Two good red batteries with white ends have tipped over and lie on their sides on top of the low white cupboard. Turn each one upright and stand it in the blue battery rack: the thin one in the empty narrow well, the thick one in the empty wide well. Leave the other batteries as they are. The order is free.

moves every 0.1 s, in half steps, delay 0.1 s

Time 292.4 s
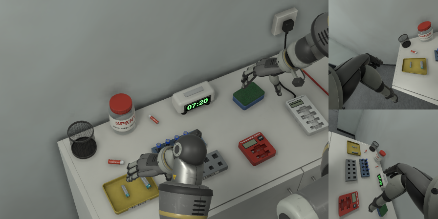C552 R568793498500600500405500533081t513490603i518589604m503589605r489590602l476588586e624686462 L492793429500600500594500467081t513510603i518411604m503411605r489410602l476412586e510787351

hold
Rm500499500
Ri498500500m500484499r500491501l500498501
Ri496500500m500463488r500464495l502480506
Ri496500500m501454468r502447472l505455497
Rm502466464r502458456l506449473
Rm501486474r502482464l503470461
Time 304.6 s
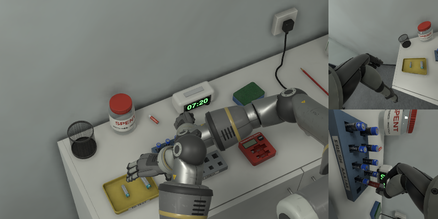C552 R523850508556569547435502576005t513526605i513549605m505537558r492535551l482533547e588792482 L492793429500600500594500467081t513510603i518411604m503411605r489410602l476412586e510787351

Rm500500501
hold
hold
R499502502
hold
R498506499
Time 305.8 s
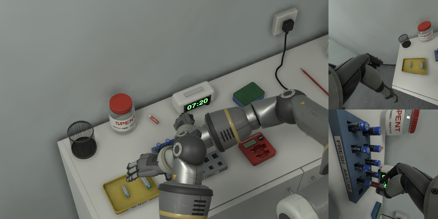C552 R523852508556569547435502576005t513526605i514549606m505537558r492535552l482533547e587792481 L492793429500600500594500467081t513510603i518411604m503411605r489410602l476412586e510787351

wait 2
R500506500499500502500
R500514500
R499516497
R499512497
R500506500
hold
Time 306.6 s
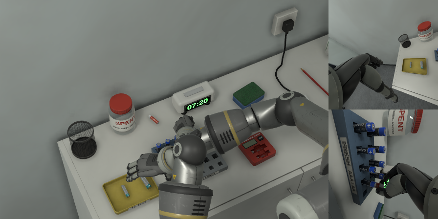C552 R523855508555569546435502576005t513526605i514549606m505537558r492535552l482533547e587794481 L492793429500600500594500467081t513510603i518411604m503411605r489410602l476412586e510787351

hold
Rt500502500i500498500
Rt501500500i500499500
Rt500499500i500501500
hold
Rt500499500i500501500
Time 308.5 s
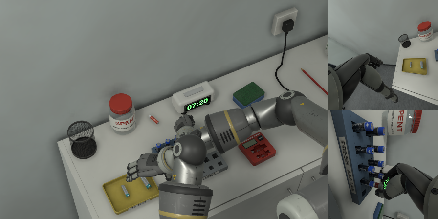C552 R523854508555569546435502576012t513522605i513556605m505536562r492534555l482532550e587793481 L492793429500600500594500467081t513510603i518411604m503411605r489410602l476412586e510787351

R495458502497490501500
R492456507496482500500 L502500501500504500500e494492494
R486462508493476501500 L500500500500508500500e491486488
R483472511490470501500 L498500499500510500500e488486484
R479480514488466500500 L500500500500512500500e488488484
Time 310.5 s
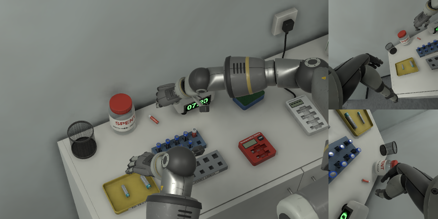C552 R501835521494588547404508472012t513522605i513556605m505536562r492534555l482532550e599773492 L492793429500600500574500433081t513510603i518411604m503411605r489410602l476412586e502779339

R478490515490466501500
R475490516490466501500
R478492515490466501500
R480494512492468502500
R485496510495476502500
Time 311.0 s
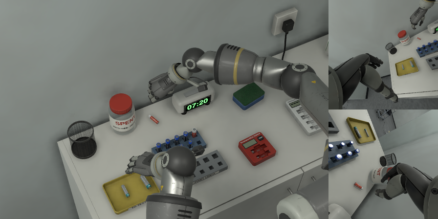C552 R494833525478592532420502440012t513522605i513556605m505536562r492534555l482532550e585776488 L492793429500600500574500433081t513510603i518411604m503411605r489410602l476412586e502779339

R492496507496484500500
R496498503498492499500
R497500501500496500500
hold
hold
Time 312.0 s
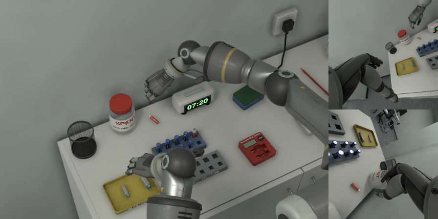C552 R493834526475593527427500431012t513522605i513556605m505536562r492534555l482532550e579779485 L492795429500600500575500433081t513510603i518411604m503411605r489410602l476412586e503783340

R498558504498500499500e507578508 L496556500499500497500e495586518
R501548503e510570510 L500546500e492578519
R502538501500502500500e513564514 L502540501e491570520
R500536500e514562512 L502538501e491570520
R498534499e512562511 L500534500e492570523
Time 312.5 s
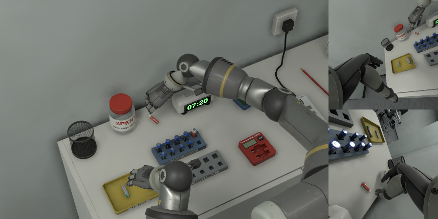C552 R493850526476593526427501432012t513522605i513556605m505536562r492534555l482532550e582803489 L491811429502600500574498433081t513510603i518411604m503411605r489410602l476412586e501809347

R500524500501500503500e514560512 L501524498501500503500e491566529
R499506502e514548512 L504508497e492554532
R500492500501498503500e504524505 L505496498501500503500e499526522
Le504504509
L503498499
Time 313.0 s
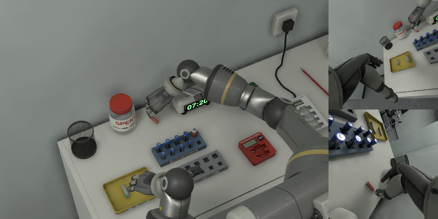C552 R492854526475593527427500432012t513522605i513556605m505536562r492534555l482532550e584813491 L491814429501600500575500433081t513510603i518411604m503411605r489410602l476412586e499821352

hold
hold
R488512509
R480516516500502500500
R481516510
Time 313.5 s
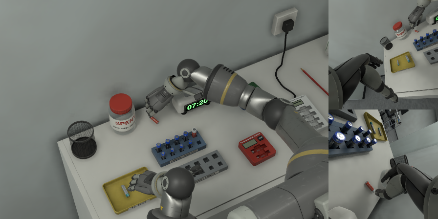C552 R492854527474593527427500431012t513522605i513556605m505536562r492534555l482532550e582813490 L492814429500600500574500433081t513510603i518411604m503411605r489410602l476412586e500820352

R491508504
R499502502
hold
hold
hold
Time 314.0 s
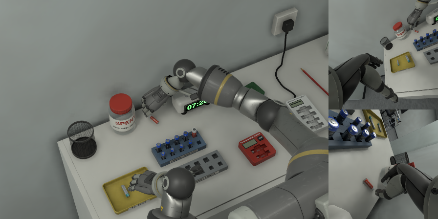C552 R489856529475593527427500432012t513522605i513556605m505536562r492534555l482532550e578813489 L492814429500600500574500433081t513510603i518411604m503411605r489410602l476412586e500820352

R500500500
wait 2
R499506502
R501512503
R500520504
R501524507501498498500
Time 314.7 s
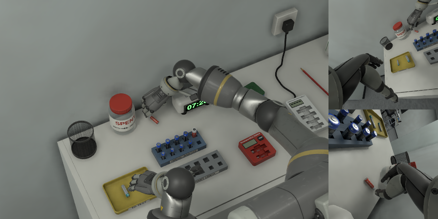C552 R489857529475593527427500432012t513522605i513556605m505536562r492534555l482532550e577813489 L492814429500600500574500433081t513510603i518411604m503411605r489410602l476412586e500820352

R500524504
R500522500500500500500
R500516500
R501510503
hold
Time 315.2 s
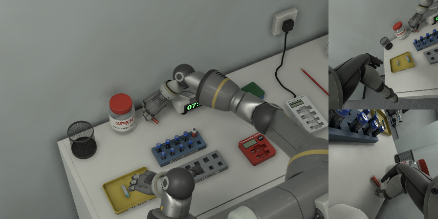C552 R489863530475593527427500431012t513522605i513556605m505536562r492534555l482532550e575815488 L492814429500600500574500433081t513510603i518411604m503411605r489410602l476412586e500820352

hold
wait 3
Rt500505499i500498500
Rt500506500i500496501
Ri500496500
Rt499504500i500495500
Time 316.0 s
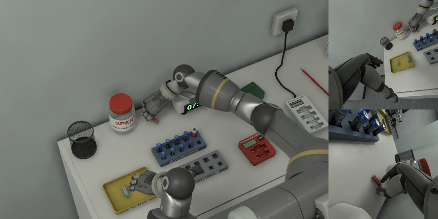C552 R489864530475593527427500431006t513526605i513554606m505536562r492534555l482532550e575815487 L492814429500600500574500433081t513510603i518411604m503411605r489410602l476412586e500820352

R500502500t500505500i501494500
Rt500505500
Rt500505500i501494500
R500502500t500504498i500495498
Rt501506498i501492497m500500498r500500498l501501498
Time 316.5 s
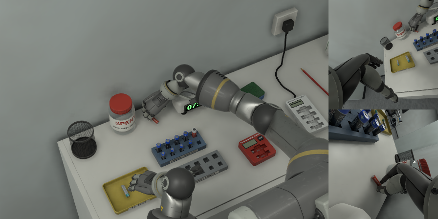C552 R489863530475593527427500432000t512530605i513549606m505536562r492534555l482532550e575815487 L492814429500600500574500433081t513510603i518411604m503411605r489410602l476412586e500820352

Rm500500497
Rt501506498i501494498r500500497l501500498
Rm500500497l500500498
Rr500500498l500500498
hold
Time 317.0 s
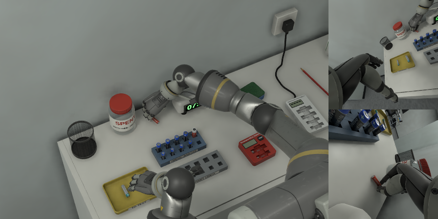C552 R489864530475593527427500432000t513530605i513549606m505537559r492534552l482533547e575815487 L492814429500600500574500433081t513510603i518411604m503411605r489410602l476412586e500821352

Rm500500498r500501498l500501498
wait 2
R500494500
R500486500
R500476500t501505498i501495498
R500470500i501496499
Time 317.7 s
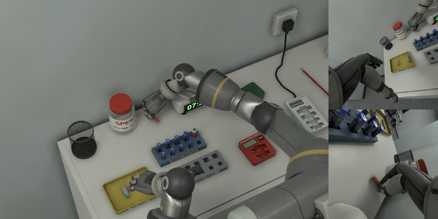C552 R489861530475593527427500432000t513530604i513548605m505537556r492535550l482534545e576814488 L492814429500600500574500433081t513510603i518411604m503411605r489410602l476412586e500820352

R500480500l500500501
Rt500505499m500500501r500500501
R500500500t500504499
hold
R501498498
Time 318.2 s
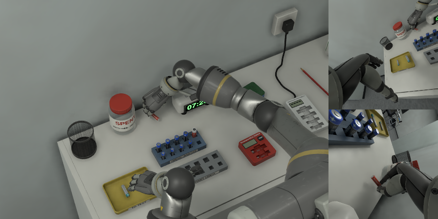C552 R489858530475593527427500432000t513530604i514549606m505537557r492535551l482534546e576813489 L492814429500600500574500433081t513510603i518411604m503411605r489410602l476412586e500820352

R506490497
R515478494500504500500
R531460489500506500500
R545446484500508500500
R560446478500514500500
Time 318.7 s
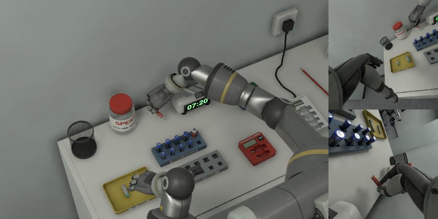C552 R494851528476593528425501434000t513530604i514549606m505537557r492535551l482534546e583813490 L492814429500600500574500433081t513510603i518411604m503411605r489410602l476412586e500821352

R569456474500518500500
R568474476500516500500e601454516
R564490478497516501500e590438515
R561498481497516501500t501506499i500493498
R556500481500516500500m500500499r500500499e565444501
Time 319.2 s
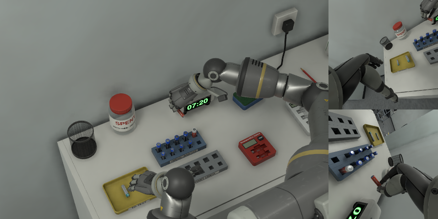C552 R512843522480593532415500447000t513530604i514549606m505537557r492535551l482534546e610802495 L492814429501600500574500433081t513510603i518411604m503411605r489410602l476412586e500821352

R550504479500514500500l500500499e555480491
R547508480498512499500e550520479
R547510485498512499500e549540470
R558512482500516500500i501495498m500500499e556546460
R571522475501518498500t501505498
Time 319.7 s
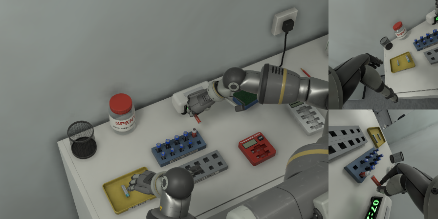C552 R526844517484593534409500458000t513530605i513548606m505537556r492535550l482534545e626799491 L492814429500600500574500433081t513510603i518411604m503411605r489410602l476412586e500821352

R566538479501516498500m500500501l501500501
R553550486500512500500r500500501
R541556488500508500500
R527554488500506500500
R515546490
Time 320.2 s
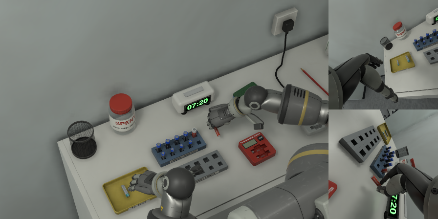C552 R542856512489593536405500470000t513530604i513548605m505537557r492535551l482534546e640811478 L492814429500600500574500433081t513510603i518411604m503411605r489410602l476412586e500821352

R507534495
R504522497501500498500
R501512498
hold
hold
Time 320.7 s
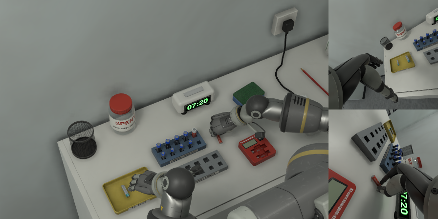C552 R543863510490593536404501471000t513530604i513548605m505537557r492535551l482534546e641814476 L492814429500600500574500433081t513510603i518411604m503411605r489410602l476412586e500821352

Ri500496499
Rt500502500i500498500
Rt500499500i501500500
Ri500500499
Rt500499500i500501500
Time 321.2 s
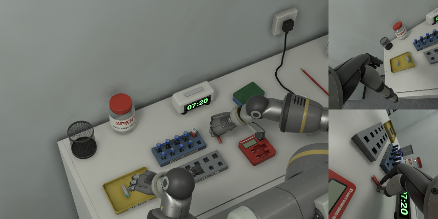C552 R543863510490593536404501471001t513529605i514549606m505537557r492535551l482534546e641814476 L492814429500600500574500433081t513510603i518411604m503411605r489410602l476412586e500821352

R500502500t500499500
Rt500498500i499502500
Rt500495500i499505500m500500501r500500501l500500501
Rt500494500i499507500m500500502r500500502
Rl500500501
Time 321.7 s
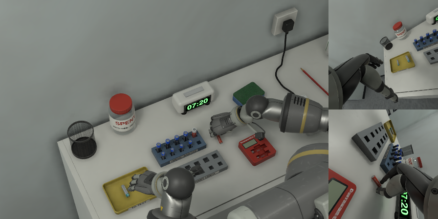C552 R543864510490593536404501471007t513525605i513553606m505537558r492535551l482534546e641814476 L492814429500600500574500433081t513510603i518411604m503411605r489410602l476412586e500821352

Rm500500502r500500502l500500501
Rm500500502l500500501
Rr500500502l500500501
Rm500500502l500500501
R500498500
R499496502496500500500r500499501
R499496502492500498500l500499501
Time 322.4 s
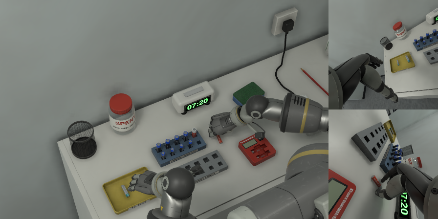C552 R543863510490593535404501471012t513522605i512557606m506537562r492534555l482534549e641814476 L492814429500600500574500433081t513510603i518411604m503411605r489410602l476412586e500821352

R499496502487500495500
R498498504477500492500l500499501
R500500504471500491500
R499500506466500491500
R497500505465500490500
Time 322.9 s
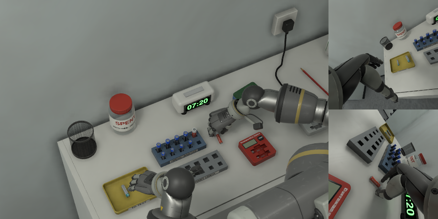C552 R543863511495599516404500470012t513522605i512557606m506537562r492534555l482533550e637811480 L492814429500600500574500433081t513510603i518411604m503411605r489410602l476412586e500821352

R497500505466500488500
R500500504466500488500
R499500506466500491500
R499500506466500491500
R499500506466500488500
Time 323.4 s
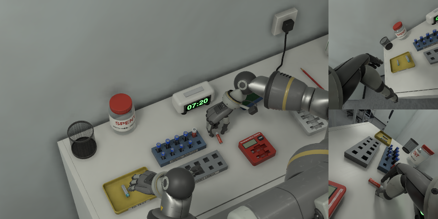C552 R543863511505598483405500470012t513522605i512557606m506537562r492534555l482533550e628808487 L492814429500600500574500433081t513510603i518411604m503411605r489410602l476412586e500821352

R499502506466500488500
R497504505465502490500
R498506504468502492500
R498506504473500492500
R498504504479498493500
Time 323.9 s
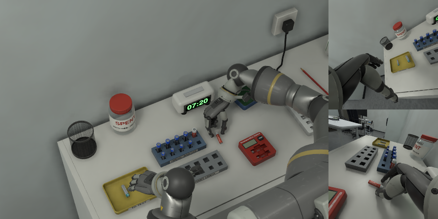C552 R543864511515586450404500471012t513522605i512557606m506537562r492534555l482533550e613811490 L492814429500600500574500433081t513510603i518411604m503411605r489410602l476412586e500821352

R499502502487500495500
R500502500
R502500501498500499500
hold
hold
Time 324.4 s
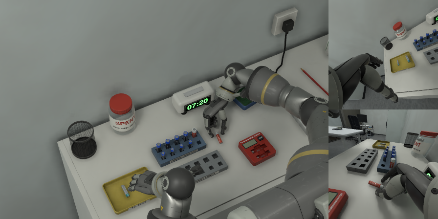C552 R543864512517582445404500471012t513522605i512557606m506537562r492534555l482533550e609813490 L492814429500600500574500433081t513510603i518411604m503411605r489410602l476412586e500821352

hold
R500500500t500503500i500496500
Rt500505500i501493500
Rt500505500i501493500
Rt500505500i501493500
Rt500505500i501493500
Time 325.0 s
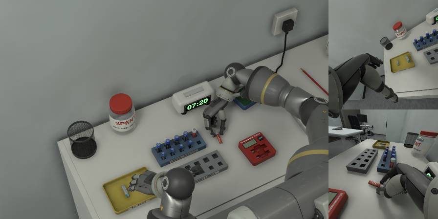C552 R543864512517582445404500471004t513527605i513550606m506537562r492534555l482533550e609813490 L492814429500600500574500433081t513510603i518411604m503411605r489410602l476412586e500821352

Rt500505500i501493500
Rt500502499i501496498
Rt500507498i501492497m500500499r500500498l501500499
Rt501508497i501494497m500500497l501500498
Ri500496498r500500497
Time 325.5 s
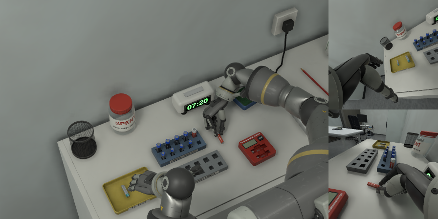C552 R543864512517582445404500471001t513527605i514544606m506537561r492534554l482533549e609813490 L492814429500600500574500433081t513510603i518411604m503411605r489410602l476412586e500821352

Rm500500497l500500498
R500500500
R500494500t501508498m500500497r499500498l500500498
R500486500
R500474500t500509498i500498499r500501498l500501499
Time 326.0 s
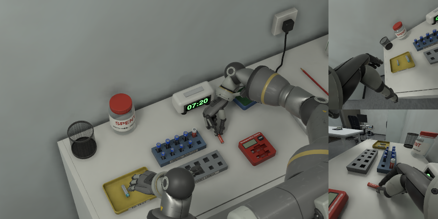C552 R543863512517582445404500471000t513529604i514541605m506537557r492533551l482533546e610812491 L492814429500600500574500433081t513510603i518411604m503411605r489410602l476412586e500821352

R500472500t500508499i501496499r500501499l500501499
R500482500t500508498r500501499
Rt500508498i501495498r500501499
hold
hold
R500502500496498498500i500495498
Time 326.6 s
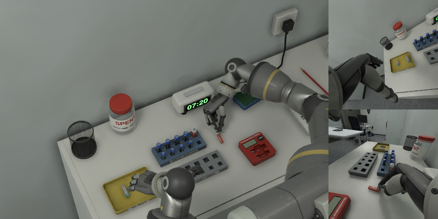C552 R543858512517582445404500471000t513533604i515541605m506537556r492535549l482534545e611810491 L492814429500600500574500433081t513510603i518411604m503411605r489410602l476412586e500821352

R502506501492496498500t500501500i499501500m500500502r500500502l500500501
R501510503490496497500t500493500i499510500m500500505r500498503l500500503
R499512502492496498500t500489500i498516501m500500505r500499505l500499503
R499512502494496499500t500490500i499512500m500500504l500500502
R500514500495496497500l500500501
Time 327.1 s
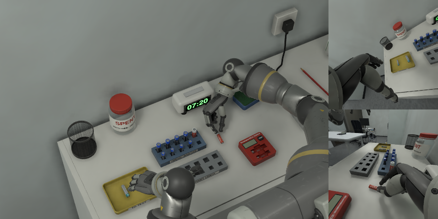C552 R543860512520578441405500468003t513528604i513550605m506537560r492533553l482534547e606812491 L492814429500600500574500433081t513510603i518411604m503411605r489410602l476412586e500821352

R500516500r500500501l500500501
R500516500r500500501
R500510500
R500506500l501499501
hold
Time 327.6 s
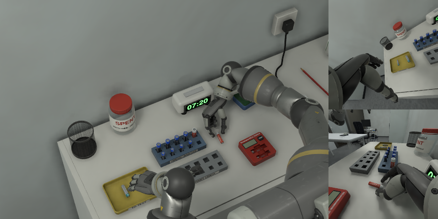C552 R543864512522576439406500466012t513522604i513556605m506537562r492534555l482533549e603814491 L492814429500600500574500433081t513510603i518411604m503411605r489410602l476412586e500821352

R500502500
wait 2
Rt500503500i500497500
Rt500504500i500495500
Rt500505500
Rt499504500i500495500
Rt499504500i500495500
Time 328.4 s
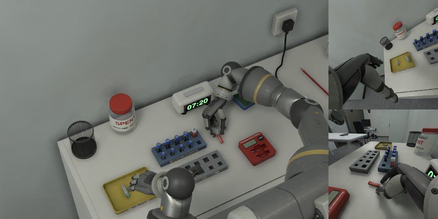C552 R543864512522576439406500466006t513526604i513552605m506537562r492534555l482532550e602814491 L492814429500600500574500433081t513510603i518411604m503411605r489410602l476412586e500821352

Rt500504500i501495500
Rt500505500i501494500
Rt499501499i500498499
Rt500505498i501493497m500500499r500500499l500501499
Ri501494497m500500497r500500497l500500498
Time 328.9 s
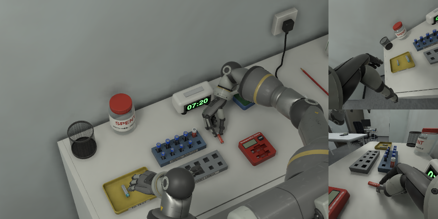C552 R543864512522576439406500466001t513528605i513548606m506537562r492534555l482532550e602814491 L492814429500600500574500433081t513510603i518411604m503411605r489410602l476412586e500821352

Ri501495499l500500498
R500498500m500500497l500500498
R500494500r500501498
R502484501l500501499
R502474501
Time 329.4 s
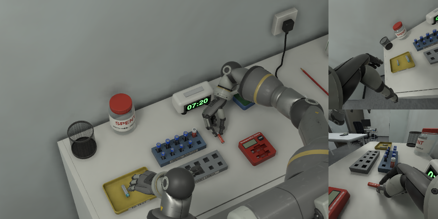C552 R543864512522576439406500466001t513529604i514547606m506537558r492534552l482533547e603814491 L492814429500600500574500433081t513510603i518411604m503411605r489410602l476412586e500821352

R500474500
Ri500497499m500500499
hold
Rt499499501i500499500m500500505r500499504l500499504
Rt499501501
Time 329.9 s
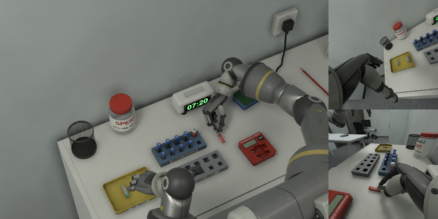C552 R543859512522576439406500466000t513532603i514543605m506537557r492535551l482534546e605812491 L492814429500600500574500433081t513510603i518411604m503411605r489410602l476412586e500821352

R500500500504498502500t500495501i499508501l500499502
R501500498509494505500t500492500i499512500l500500501
R501502498511490504500t500492500i499511500
R503506499513488505500
R503510499511490506500
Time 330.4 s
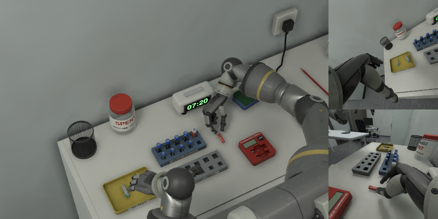C552 R543860512523580444407500462007t513525604i513553605m506537563r492534555l482533550e606812492 L492814429500600500574500433081t513510603i518411604m503411605r489410602l476412586e500821352

R504514497507494504500
R501516498
R501516498
R500514500
R500508500
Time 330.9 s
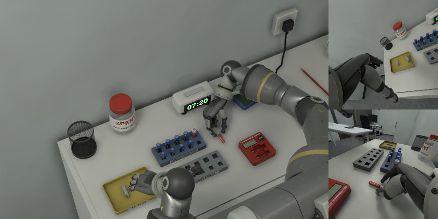C552 R544864512523584450410500457010t513523604i513555605m506537563r492534555l482533550e606813491 L492814429500600500574500433081t513510603i518411604m503411605r489410602l476412586e500821352

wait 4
Rt498500500
hold
hold
R500504500t499503500i500498500
Rt499505500i500496500
hold
Rt499505500i500496500
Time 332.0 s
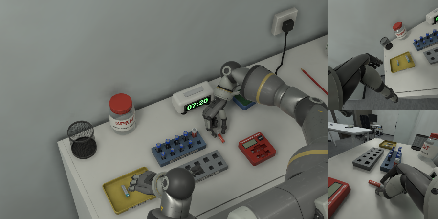C552 R544864512523584450410500457007t514525605i513552605m506537563r492534555l482533550e606813491 L492814429500600500574500433081t513510603i518411604m503411605r489410602l476412586e500821352

Rt498506500i500496500
Ri500495500
Rt498507499i500495500
Rt498508499
Rt499507498i501496499m500500499l501500499
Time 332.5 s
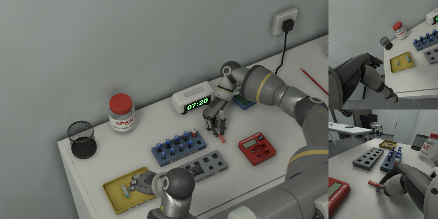C552 R544864512523584450410500457001t514529605i513548606m506537563r492534555l482533550e606813491 L492814429500600500574500433081t513510603i518411604m503411605r489410602l476412586e500821352

Ri501495498m500500497r500500498l501500498
hold
R499502497m500500497r500500497l500500498
R499498497m500500497l500500498
R500492500
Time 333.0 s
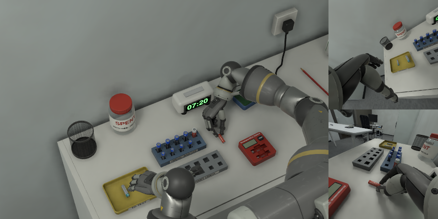C552 R544864512523584450410500457000t514530605i513548606m506537559r492534553l482533548e606813491 L492814429500600500574500433081t513510603i518411604m503411605r489410602l476412586e500821352

R500484500
R500480500r499501499l500501499e508484507
R500478500
R500482500
hold
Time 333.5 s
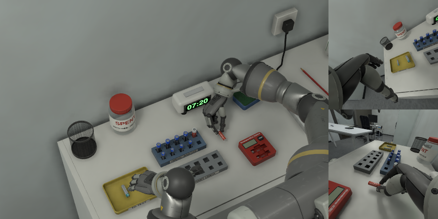C552 R544859512523584450410500457000t513530605i513548606m506537557r491534551l482534546e608810492 L492814429500600500574500433081t513510603i518411604m503411605r489410602l476412586e500821352

hold
hold
R498496499504500502500
R499488497508498507500
R497478496516496513500
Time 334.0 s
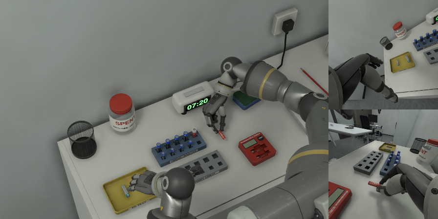C552 R544858511522586453410499457000t513530605i513548606m506537557r491534551l482534546e610809492 L492814429500600500574500433081t513510603i518411604m503411605r489410602l476412586e500821352

R495470493523494517500
R494464490525494521500t501506498
R492460489526492523500
R492460489528492524500
R492462489528492524500
